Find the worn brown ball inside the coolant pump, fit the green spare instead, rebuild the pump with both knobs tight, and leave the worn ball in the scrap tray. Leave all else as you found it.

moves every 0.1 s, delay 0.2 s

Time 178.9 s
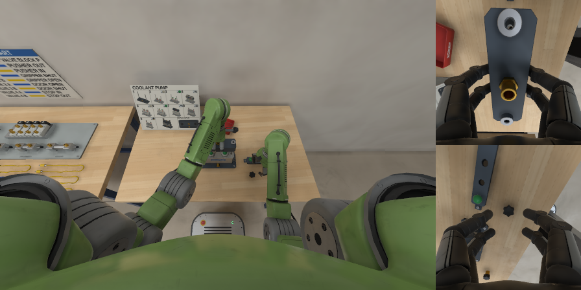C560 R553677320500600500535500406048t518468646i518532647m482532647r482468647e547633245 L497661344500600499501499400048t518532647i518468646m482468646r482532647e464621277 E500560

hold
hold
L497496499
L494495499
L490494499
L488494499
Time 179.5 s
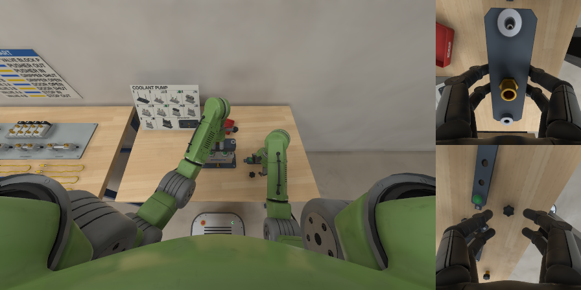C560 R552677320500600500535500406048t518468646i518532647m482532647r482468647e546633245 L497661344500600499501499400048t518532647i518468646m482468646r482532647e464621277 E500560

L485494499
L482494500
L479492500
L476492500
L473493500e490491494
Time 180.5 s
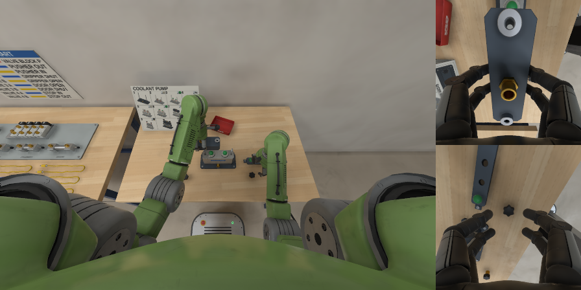C560 R553679320500600500535500406048t518468646i518532647m482532647r482468647e547634245 L475658345501600499501499400048t518532647i518468646m482468646r482532647e456619274 E500560

L466498500
L467499501
L468500501
L468503501
L468506501e492500500
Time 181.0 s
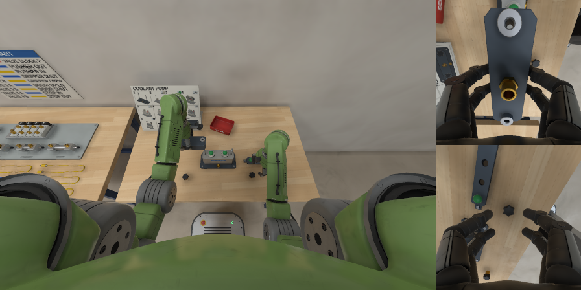C560 R553679320500600500535500406048t518468646i518532647m482532647r482468647e547634245 L457658346501600499501499400048t518532647i518468646m482468646r482532647e450618272 E500560

L468507501
L471509501
L474512501
L477518501
L480523501
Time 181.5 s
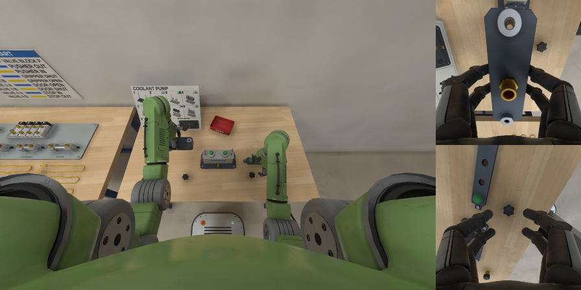C560 R553679320500600500535500406048t518468646i518532647m482532647r482468647e547634245 L440663347501600499501499400048t518532647i518468646m482468647r482532647e446619272 E500560

L485526501
L489527501
L494529501
L497530500
L498530499
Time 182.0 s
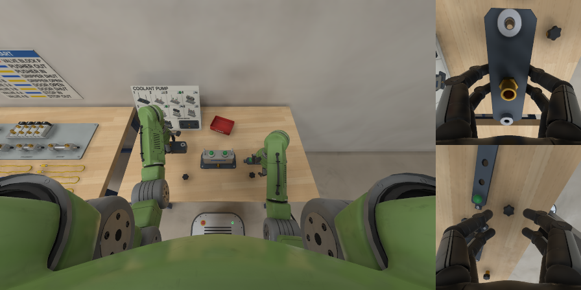C560 R553679320500600500535500406048t518468646i518532647m482532647r482468647e547634245 L430677348501600499501499400048t518532647i518468646m482468647r482532647e443625273 E500560

L498528499
L499525499
L501522499
L501519499
L501517498
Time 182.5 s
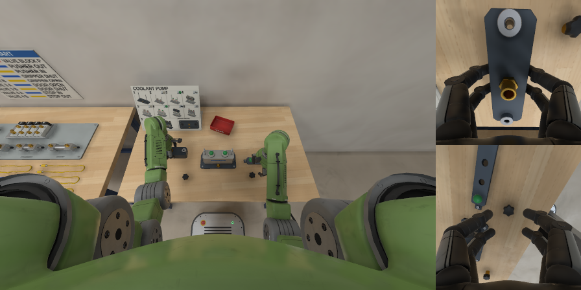C560 R553679320500600500535500406048t518468646i518532647m482532647r482468647e547634245 L429694348500600499501499400048t518532647i518468646m482468647r482532647e443631273 E500560

L501514497
L501510498
L501506498
L501504498
L501501499
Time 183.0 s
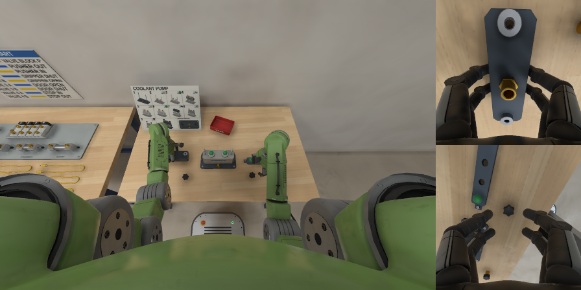C560 R553679320500600500535500406048t518468646i518532647m482532647r482468647e547634245 L429704348500600499501499400048t518532647i518468646m482468647r482532647e443633273 E500560

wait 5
L501497499
hold
hold
hold
R500497499 L501495499
